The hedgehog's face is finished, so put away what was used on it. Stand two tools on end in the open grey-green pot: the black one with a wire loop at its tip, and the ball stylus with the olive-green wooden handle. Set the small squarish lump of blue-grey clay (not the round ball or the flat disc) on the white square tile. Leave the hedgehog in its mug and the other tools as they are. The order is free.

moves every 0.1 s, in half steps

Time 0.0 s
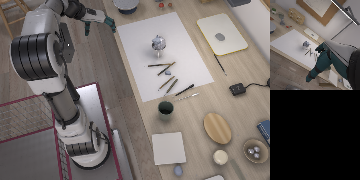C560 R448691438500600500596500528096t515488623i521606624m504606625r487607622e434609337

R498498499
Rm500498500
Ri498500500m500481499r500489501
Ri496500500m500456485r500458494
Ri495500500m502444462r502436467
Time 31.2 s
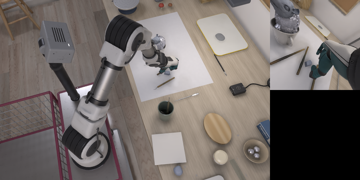C560 R530774438500600500585500552029t516517607i516577608m506544574r490540566e483639380

R500520500
R499542502
R497552500e534538518
R496544502
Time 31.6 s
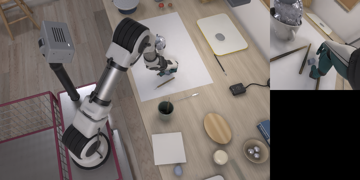C560 R530783438500600500585500552029t516517607i516577608m506544574r490540566e488645383

R497534500
R498522499e526522499
R498510499
hold
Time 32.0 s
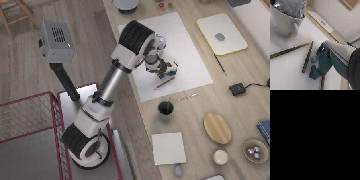C560 R530787438500600500586500552029t515516607i516577608m506544574r490540566e492649383

Rt501500500
hold
hold
hold
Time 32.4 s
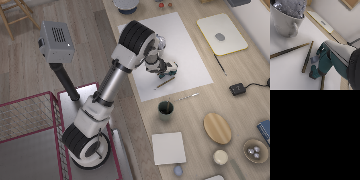C560 R530787438500600500585500552029t516516607i516577608m506544574r490540566e492649383

Rt501506499i500494500
Ri501490500
Ri501495500
Ri501495500
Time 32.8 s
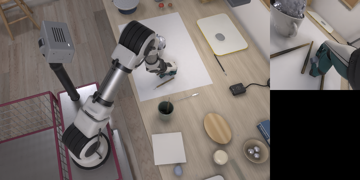C560 R530787438500600500585500552020t517522606i517570608m506544574r490540566e492649383

hold
Rt500501500i500497500
Rt500499500
Rt500502500i500496499m500500499r500500499
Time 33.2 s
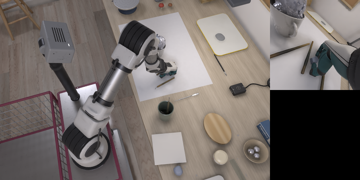C560 R530787438500600500585500552018t517523606i517568608m506544574r490540566e492649383

Rt500500501i500499500m501500500r500500501
Rt500503500i500497499m500500499r500500499
Ri500500501m500500501r500500501
Ri500498499m499500500r500500499
R498486499t501504499i501496499m500500497r500500497
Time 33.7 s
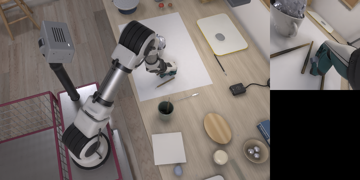C560 R530787438500600500585500552015t517525606i517566608m506543574r490540566e492649383

R500472497
R498450496500496500500m501500497r500500497
R500430493500490500500m500500497r500500497
R502412484500484500500m500500497r500501498e468438452
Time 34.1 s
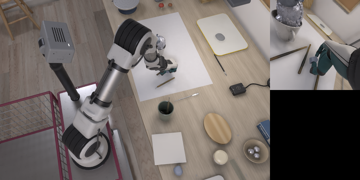C560 R530778438500600500584500555012t518527606i518564607m506544570r490540562e489642379

R503398472500480500500
R504406454500478500500i500498500
R510416436500478500500t499500500m500500501r500500501
R516438417499480502500m500500502
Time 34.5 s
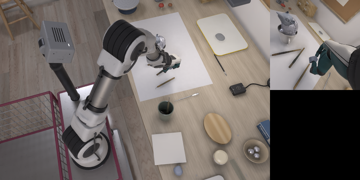C560 R531758428501600500574499567011t518528606i518564608m506544568r490541561e484628361

R518458404499480502500m500500503r500500502
R520476395500480500500i500499500r500500502
R518488394500480500500m500500502r500500502
R513498398502480501500m500500502r500500502
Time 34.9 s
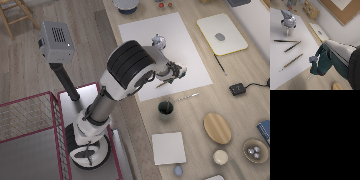C560 R536753407501600500563500577011t517527606i518564608m506543571r490541563e491624336

R510500403500480503500
R507500403499480502500
R502500400500480500500m500500501
R496500395502480501500r500499501
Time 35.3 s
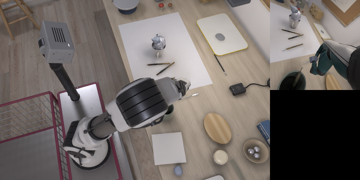C560 R537753386501600500551500586011t517527606i518564608m506543572r490541564e496627309

R490498393502480501500
R484498394500480500500
R478498392499480502500
R471500394499480502500e453506416
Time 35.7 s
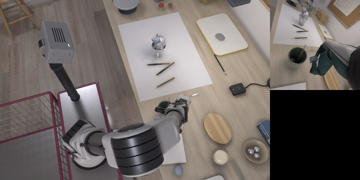C560 R535753366501600500539500592011t517527606i518564608m506543573r490540565e491630284

R466502398500478500500e450502433
R465512402500478500500
R466528408499480502500e472508460
R467550416499480502500e499516472
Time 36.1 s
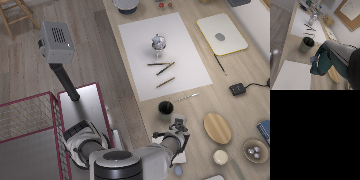C560 R528757341500600500523499597011t517527606i518564608m506543573r490540565e482632270

R475570432499478502500e529534477
R484584448499478502500e554548480
R488588469498478499500m500500501e569554494
R493578482498480499500
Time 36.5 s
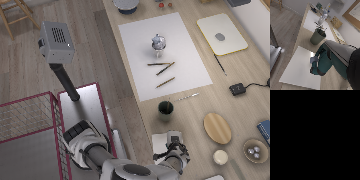C560 R524774330500600501507499600011t517527606i518564608m506543573r490540565e492641265

R496560492497482500500e558540513
R497540498497488500500e543524516
R496526502e528516513
R496514502
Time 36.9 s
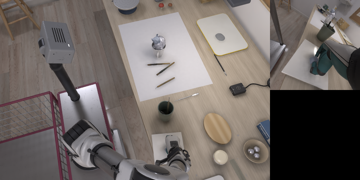C560 R524784329500600500498500600011t517527606i518564608m506543573r490540565e501648267

hold
R497498500
hold
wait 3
R498498503
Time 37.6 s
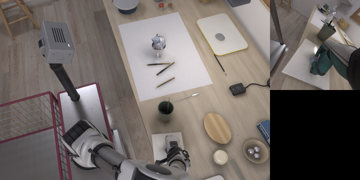C560 R524785329500600500498500600011t517527606i518564608m506543573r490540565e501649267

hold
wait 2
Rt500499500i500500499
R497496500t499496501i499504500e502496507
Rt499492501i499510500r500500501
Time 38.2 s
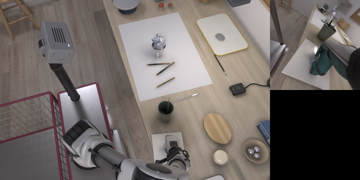C560 R523785329500600500498500600015t517525607i517566608m506543574r490540565e501648267

Rt498492500i498512500m500500501
Rt499494500
Rt500497500
Ri500501500
hold
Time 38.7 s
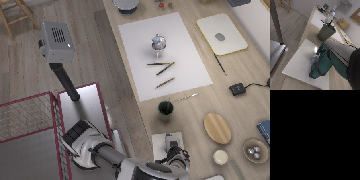C560 R523785329500600500498500600027t516517607i516577608m506543574r490540566e501648268

R498496503
Re503496510
R499488502
R499470502
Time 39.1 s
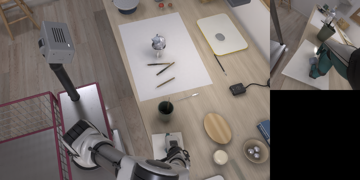C560 R523783329500600500498500600028t516517607i516577608m506543574r490540566e501647269

R497450500
R496432499
R497424500
R497424500e448438544
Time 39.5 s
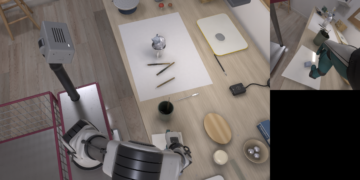C560 R523769329500600500498500600028t516517607i516577608m506543574r490540566e493634278

R497434500
R499448502
R499462504
hold
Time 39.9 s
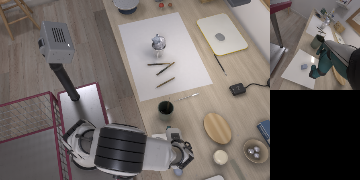C560 R523760329500600500498500600028t516517607i516577608m506543574r490540566e484625285

hold
hold
hold
hold
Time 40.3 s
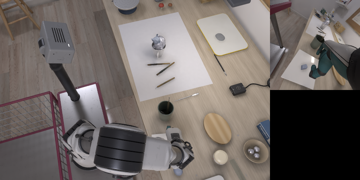C560 R523760329500600500498500600028t516517607i516577608m506543574r490540566e484625285

hold
hold
hold
hold
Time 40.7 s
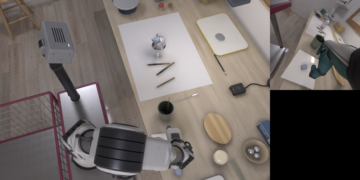C560 R523760329500600500498500600028t516517607i516577608m506543574r490540566e484625285

done
